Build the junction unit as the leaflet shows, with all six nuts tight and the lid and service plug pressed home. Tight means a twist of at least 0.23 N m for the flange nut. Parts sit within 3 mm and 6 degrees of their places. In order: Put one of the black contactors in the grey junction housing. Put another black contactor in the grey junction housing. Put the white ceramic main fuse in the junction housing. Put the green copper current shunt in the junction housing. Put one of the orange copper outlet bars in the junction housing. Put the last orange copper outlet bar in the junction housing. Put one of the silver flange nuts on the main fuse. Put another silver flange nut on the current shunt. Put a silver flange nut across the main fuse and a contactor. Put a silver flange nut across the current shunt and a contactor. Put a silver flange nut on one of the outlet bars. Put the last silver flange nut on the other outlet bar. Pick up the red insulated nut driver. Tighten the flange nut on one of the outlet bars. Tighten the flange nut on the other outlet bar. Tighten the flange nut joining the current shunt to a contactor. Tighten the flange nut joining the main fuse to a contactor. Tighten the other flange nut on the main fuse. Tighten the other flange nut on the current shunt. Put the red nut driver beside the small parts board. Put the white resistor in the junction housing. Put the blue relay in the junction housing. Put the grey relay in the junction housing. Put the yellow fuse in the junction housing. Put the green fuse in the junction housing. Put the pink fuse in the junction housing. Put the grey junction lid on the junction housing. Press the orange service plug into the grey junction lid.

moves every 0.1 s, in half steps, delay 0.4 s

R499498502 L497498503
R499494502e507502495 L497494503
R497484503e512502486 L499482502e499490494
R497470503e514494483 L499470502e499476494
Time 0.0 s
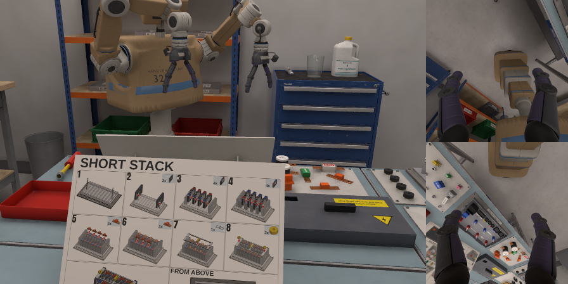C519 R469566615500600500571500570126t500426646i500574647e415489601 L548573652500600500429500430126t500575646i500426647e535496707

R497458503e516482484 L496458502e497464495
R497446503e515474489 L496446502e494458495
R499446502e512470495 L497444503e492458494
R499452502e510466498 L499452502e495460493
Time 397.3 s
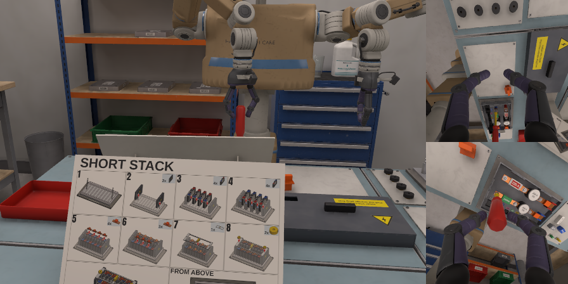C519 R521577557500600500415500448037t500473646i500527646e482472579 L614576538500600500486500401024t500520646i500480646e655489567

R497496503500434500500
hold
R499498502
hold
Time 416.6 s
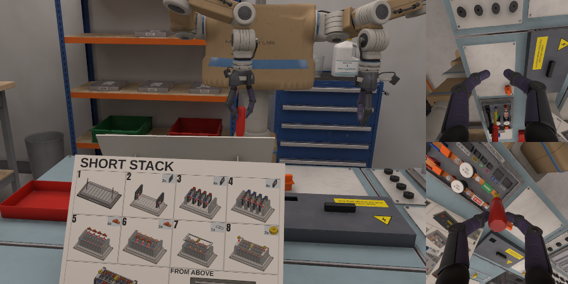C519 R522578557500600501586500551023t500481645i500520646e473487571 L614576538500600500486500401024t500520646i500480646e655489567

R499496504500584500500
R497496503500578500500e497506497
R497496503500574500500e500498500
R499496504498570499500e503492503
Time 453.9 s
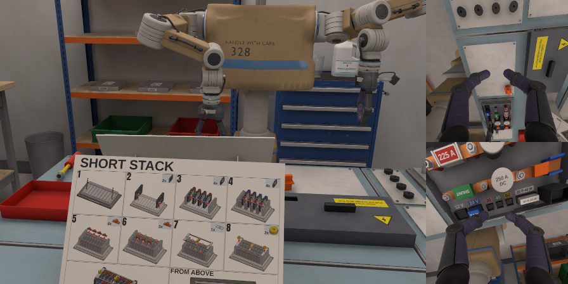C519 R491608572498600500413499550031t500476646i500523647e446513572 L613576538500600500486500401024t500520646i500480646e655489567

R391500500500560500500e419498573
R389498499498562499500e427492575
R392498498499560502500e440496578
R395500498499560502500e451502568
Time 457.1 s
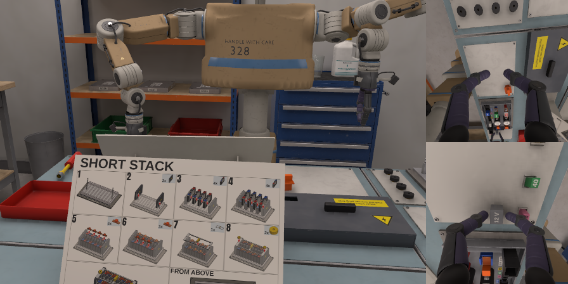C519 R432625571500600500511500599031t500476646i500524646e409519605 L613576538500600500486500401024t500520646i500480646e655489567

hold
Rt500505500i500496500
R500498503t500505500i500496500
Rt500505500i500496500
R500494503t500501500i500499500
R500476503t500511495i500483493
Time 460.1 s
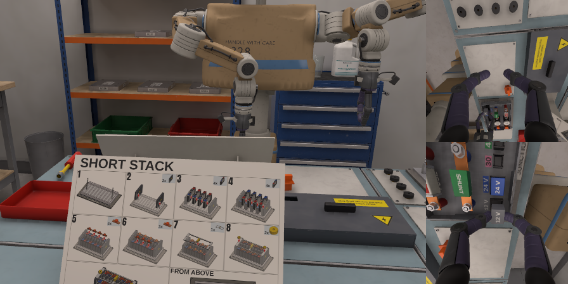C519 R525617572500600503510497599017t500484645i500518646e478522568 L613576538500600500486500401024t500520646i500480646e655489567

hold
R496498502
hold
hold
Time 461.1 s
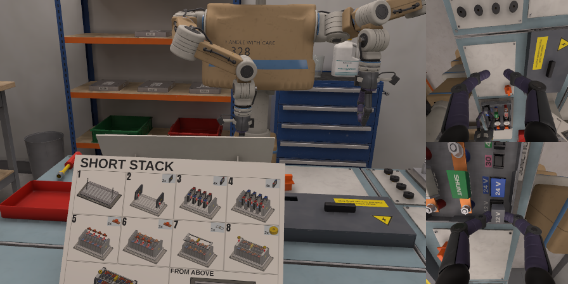C519 R524618572500600503510497599017t500484645i500518646e478522568 L614576538500600500486500401024t500520646i500480646e655489567

R497498503
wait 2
R497500500500502500500
R498502499
R497506500
R497508503
R499508502
R499506502
R497506503
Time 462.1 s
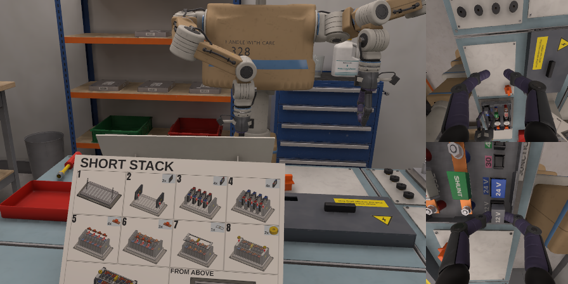C519 R524618571500600503511497599017t500484645i500518646e478522568 L614576538500600500486500401024t500520646i500480646e655489567

R497508503
R497510503
R497512503
R497512503
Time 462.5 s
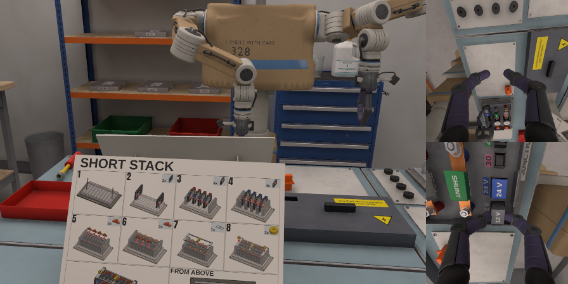C519 R524620571500600503511497599017t500485645i500518646e478524568 L614576538500600500486500401024t500520646i500480646e655489567

R497512503
R497512503
hold
Rt500527486
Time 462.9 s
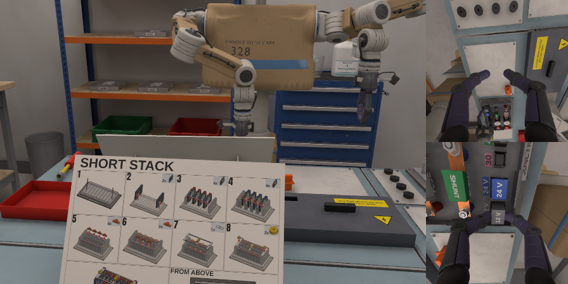C519 R524621571500600503511497599017t500485645i500518645e478524568 L614576538500600500486500401024t500520646i500480646e655489567

R497510503
hold
Rt500528485
R497506503
R496500505
R497496503
R497494503
hold
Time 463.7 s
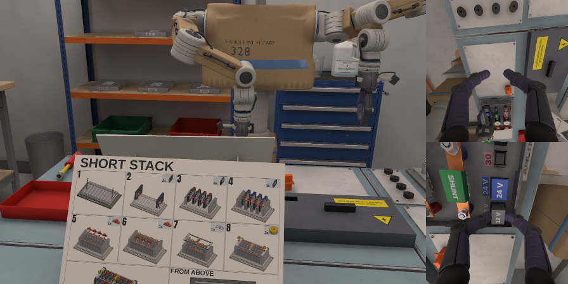C519 R524622571500600503511497599017t500485645i500518645e478525568 L614576538500600500486500401024t500520646i500480646e655489567

R497494503
hold
hold
R497496503t500517493i500475489
R497498503t500502499i500497499
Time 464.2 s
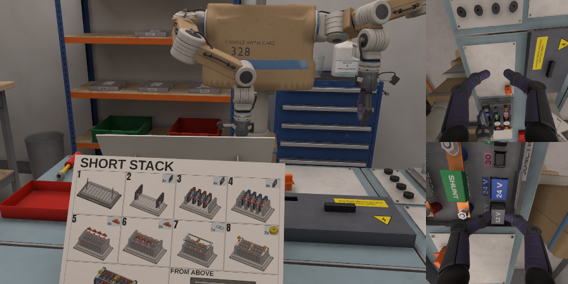C519 R524622571500600503511497599018t500484645i500518646e478525568 L614576538500600500486500401024t500520646i500480646e655489567

Rt500498500i500502500
Rt500497500i500502500
R497490503
R497480503
R499476502
R499480502t500499500
Rt500498500
R497494503i500501500
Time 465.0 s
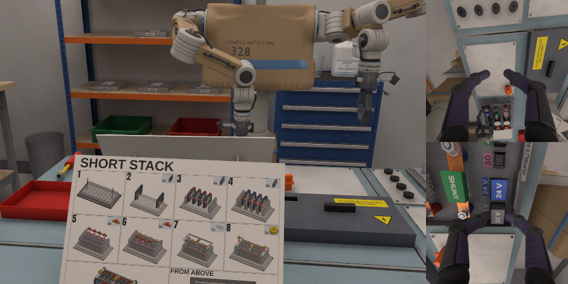C519 R524620572500600503511497599024t500481645i500521646e478523568 L614576538500600500486500401024t500520646i500480646e655489567

Rt500498501
hold
R499494502t500503501i500497501
R497478503t500507497i500489497
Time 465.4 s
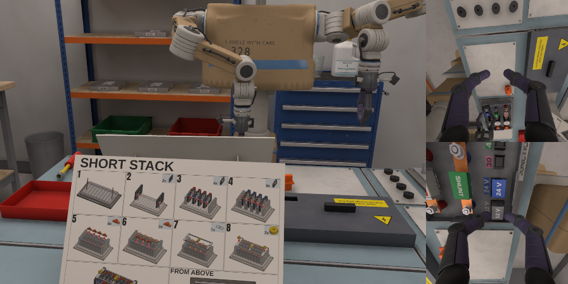C519 R524617572500600503511497599025t500479645i500521646e478522568 L614576538500600500486500401024t500520646i500480646e655489567

R488460505t500503500i500497501
R457456508t500510496i500487495
R422464513500498500500t500498501i500503501
R393478515i500503501e401476506
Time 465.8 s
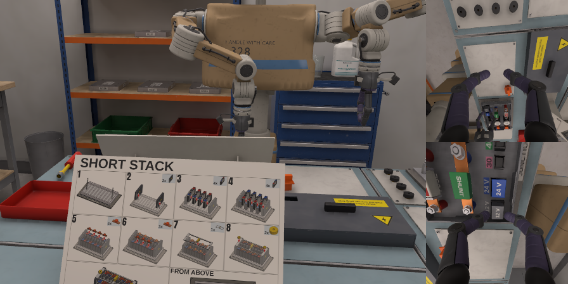C519 R524616572500600503511497599021t500481646i500519646e477521567 L614576538500600500486500401024t500520646i500480646e655489567

R381492518500498500500e392484517
R377498520500496500500e386486527
R374500520
R377498520502498501500
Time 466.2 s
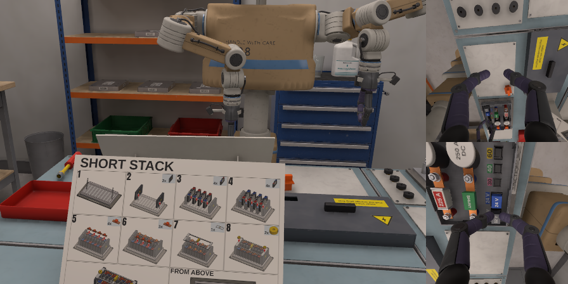C519 R509608574500600502510498600014t500484645i500515645e462515568 L614576538500600500486500401024t500520646i500480646e655489567

R378496518499496502500
R375498518499496502500
R372498519
R374498520500498500500e407488605
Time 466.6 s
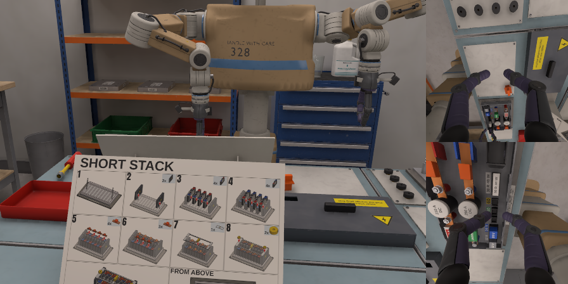C519 R482608577501600502508498600019t500482646i500518646e436512577 L614576538500600500486500401024t500520646i500480646e655489567

R374498517500496500500
R377498517499496502500
R378498518499496502500
R377498520
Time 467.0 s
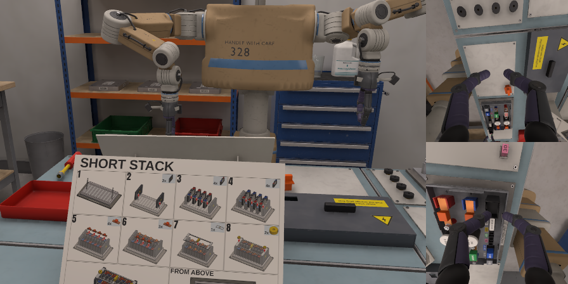C519 R455608581501600501505499600020t500482646i500518646e413510598 L613576538500600500486500401024t500520646i500480646e655489567

R375498518499496502500
R381502518
R393508515
R423526511497498503500
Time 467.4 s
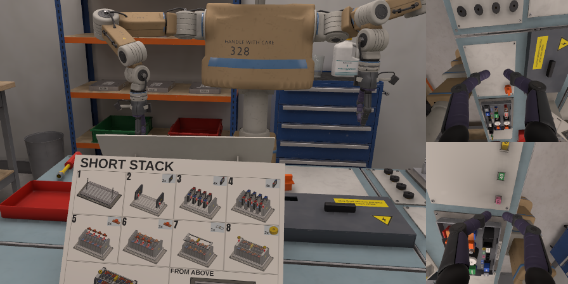C519 R428608585501600501503499600020t500482646i500518646e402511622 L613576538500600500486500401024t500520646i500480646e655489567

R456540505
R483536502
R499524502
R504514501
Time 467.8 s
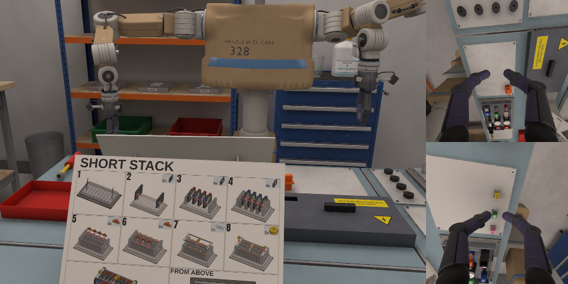C519 R406612588501600500501500600020t500481646i500518646e400513634 L613576538500600500486500401024t500520646i500480646e655489567

R503508503
R502502501
R502500501
hold
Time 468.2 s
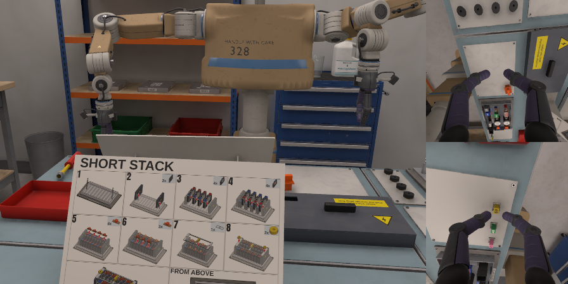C519 R403618588500600500501500600020t500481646i500518646e400514631 L613576538500600500486500401024t500520646i500480646e655489567

hold
hold
hold
hold
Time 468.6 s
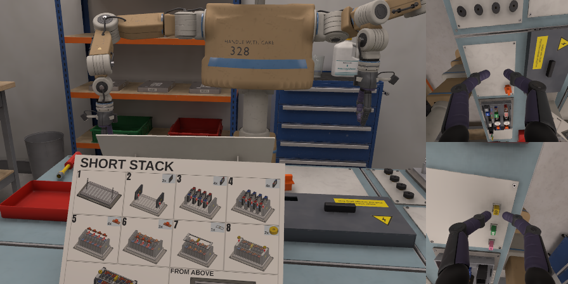C519 R403619589500600500501500600020t500481646i500518646e400515631 L613576538500600500486500401024t500520646i500480646e655489567

R506496502
R507496501
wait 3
R502504501500506500500
R503514500500514500500
